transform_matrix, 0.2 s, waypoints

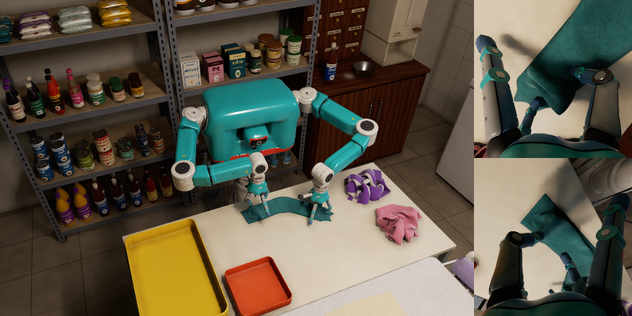R 382 -79 77, 0 0 -100, -19 98 0, 40, tips 0 -27 123, 93 0 111, 0 27 123, -94 0 111. L 449 175 15, 0 0 -100, -67 -74 0, 69, tips 0 43 122, 93 0 111, 0 -39 123, -96 0 109. Base. Camera 1488 -460 1307, -74 20 -64, 28 96 -2
right matrix: -0.981 -0.195 0.002 0.382 -0.195 0.981 0.000 -0.079 -0.002 0.000 -1.000 0.077; gripper: 0.040; thumb: 0.000 -0.027 0.123; index: 0.093 0.000 0.111; middle: 0.000 0.027 0.123; ring: -0.094 0.000 0.111
left matrix: 0.744 -0.668 -0.005 0.449 -0.668 -0.744 -0.001 0.175 -0.003 0.004 -1.000 0.015; gripper: 0.069; thumb: 0.000 0.043 0.122; index: 0.093 0.000 0.111; middle: 0.000 -0.039 0.123; ring: -0.096 0.000 0.109
base: 0.000 0.000 0.000

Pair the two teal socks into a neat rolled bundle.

right index: 0.096 0.000 0.108; middle: 0.000 0.026 0.123; ring: -0.097 0.000 0.108
left matrix: 0.744 -0.668 -0.005 0.450 -0.668 -0.744 -0.001 0.177 -0.003 0.004 -1.000 0.016; gripper: 0.078; thumb: 0.000 0.049 0.122; index: 0.097 0.000 0.108; middle: 0.000 -0.049 0.123
